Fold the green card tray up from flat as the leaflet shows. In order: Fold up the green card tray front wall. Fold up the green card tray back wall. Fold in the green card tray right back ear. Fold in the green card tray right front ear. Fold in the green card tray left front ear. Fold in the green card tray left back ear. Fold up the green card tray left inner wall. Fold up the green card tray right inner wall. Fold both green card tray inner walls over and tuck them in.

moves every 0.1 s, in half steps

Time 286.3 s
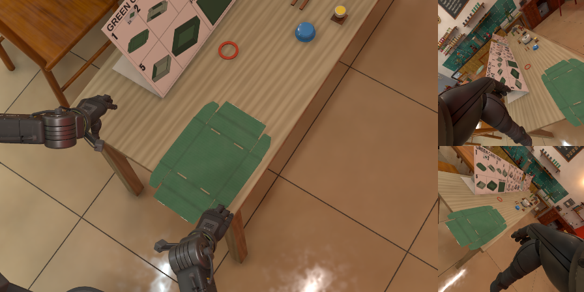C568 R469857339500600500536500593080t513490603i518589604m503589605r489590602l476588586e474816242 L407843402500600500464500407081t513510603i518411604m503410605r489410602l476412586e322803379

R498498498 L496498497
B500499501
B500496503
L498500500 B500492506
R498500498 B500488509
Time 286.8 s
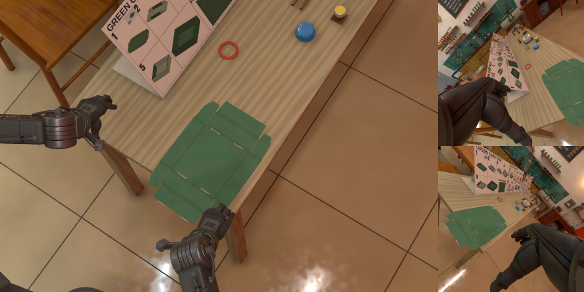C568 R470857339500600500535500594080t513490603i518589604m503589605r489590602l476588586e476816243 L408843402500600500465500406081t513510603i518411604m503410605r489410602l476412586e323803378

B500484511
B501480514
L498498498 B501476517
B501472521
B501469523
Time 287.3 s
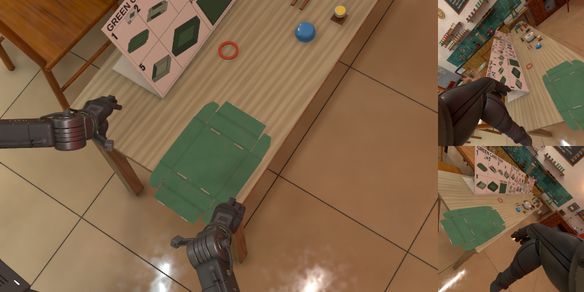C568 R478857343500600500529500596080t513490603i518589604m503589605r489590602l476588586e488816246 L411843401500600500471500404081t513510603i518411604m503410605r489410602l476412586e328803373

B501465526
B501461528
B502458531
B502455533
B502452535
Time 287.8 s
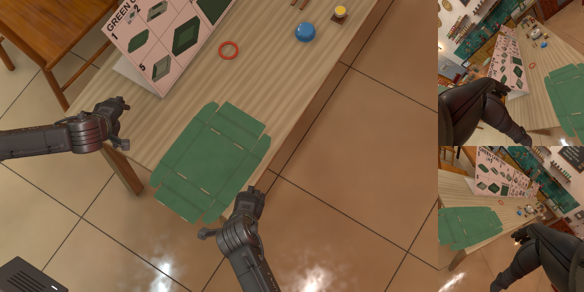C568 R490857349500600500519500598080t513490603i518589604m503589605r489590602l476588586e510816254 L418843400500600500481500402081t513510603i518411604m503410605r489410602l476412586e337803364

B503449537
B503446539
B503443542
B503441543
B503439545
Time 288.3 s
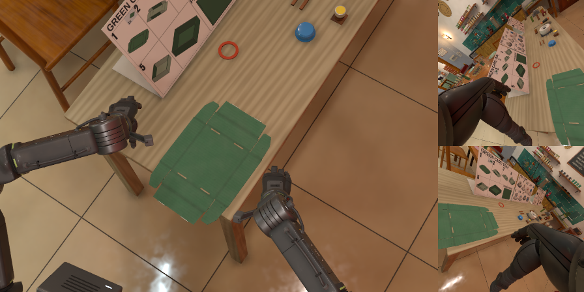C568 R506857361500600500504500600080t513490603i518589604m503589605r489590602l476588586e539816269 L427843400500600500496500400081t513510603i518411604m503410605r489410602l476412586e352803353

B503437546
B504435548
B504434548
B504433549
B504431550
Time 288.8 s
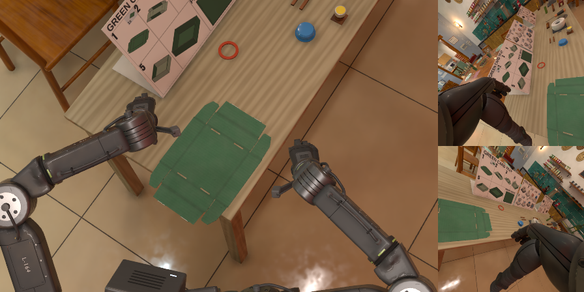C568 R522857377500600500487500599080t513490603i518589604m503589605r489590602l476588586e570816292 L438843403500600500513500401081t513510603i518411604m503410605r489410602l476412586e372803343

B504430551
B504430552
B504430552
B504429552
B504429552
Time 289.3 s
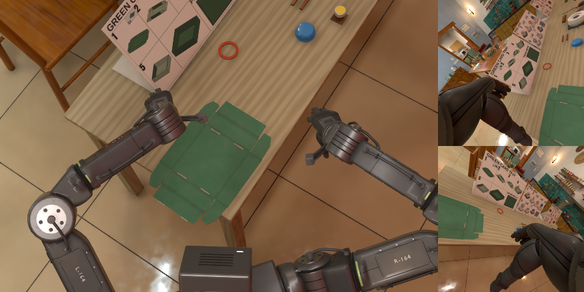C568 R536857397500600500468500595080t513490603i518589604m503589605r489590602l476588586e599816323 L448843406500600500532500405081t513510603i518411604m503410605r489410602l476412586e395803335

B505429552
B505430551
B504431550
B504432550
B504433549
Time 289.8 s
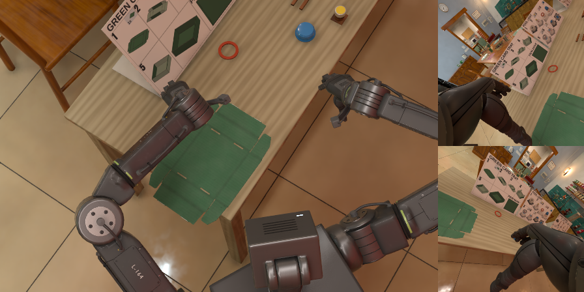C568 R546857419500600500452500587080t513490603i518589604m503589605r489590602l476588586e621816358 L457843412500600500549500413081t513510603i518411604m503410605r489410602l476412586e418803333

B504435548
B503436547
R498498498 B503438546
B503440544
B503443542
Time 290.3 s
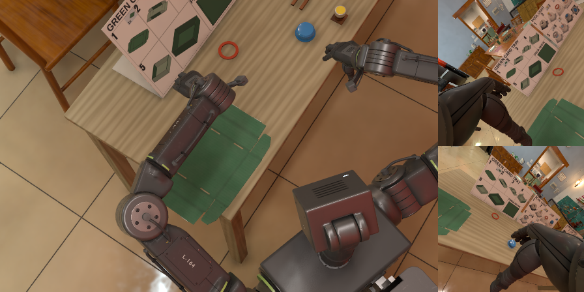C568 R551857441500600500438500578080t513490603i518589604m503589605r489590602l476588586e635816393 L465843419500600500562500422081t513510603i518411604m503410605r489410602l476412586e440803334

B503445540
B503448538
B502450536
B502453534
B502457532
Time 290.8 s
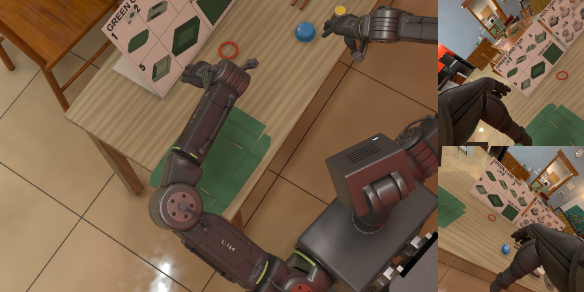C568 R552857458500600500428500569080t513490603i518589604m503589605r489590602l476588586e643816423 L470843425500600500572500431081t513510603i518411604m503410605r489410602l476412586e457803338

B502460529
B501463527
B501467524
B501471521
B501475519
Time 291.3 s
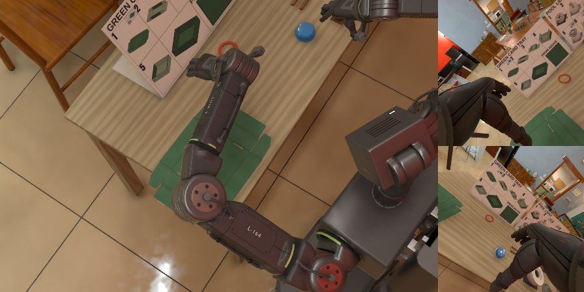C568 R552857469500600500422500563080t513490603i518589604m503589605r489590602l476588586e645816444 L473843430500600500578500437081t513510603i518411604m503410605r489410602l476412586e468803341

B500478516
B500482513
B500486510
B501491507
B500495504
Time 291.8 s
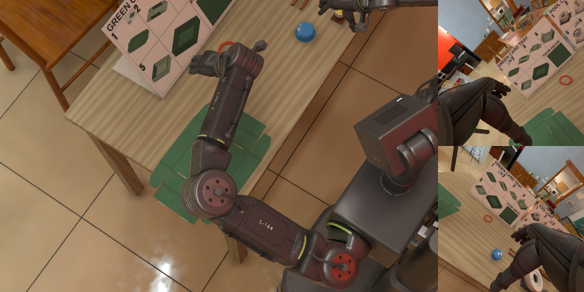C568 R552857475500600500420500560080t513490603i518589604m503589605r489590602l476588586e646816454 L474843432500600500580500441081t513510603i518411604m503410605r489410602l476412586e473803344

hold
hold
hold
hold
hold
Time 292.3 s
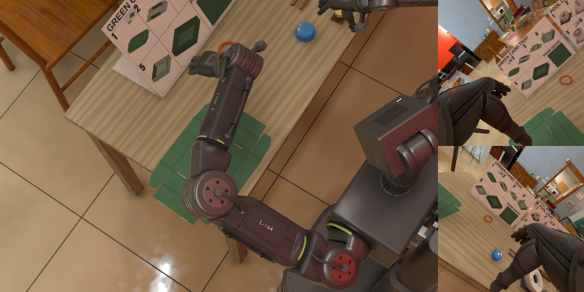C568 R551857475500600500420500559080t513490603i518589604m503589605r489590602l476588586e646816455 L474843432500600500580500441081t513510603i518411604m503410605r489410602l476412586e474803344

hold
Li499500500m500511500r500504501
Li497500500m500533492r500524499l501513505
Li496500500m501547473r501550481l504539502
Li496500500m502538461r502549459l506553481
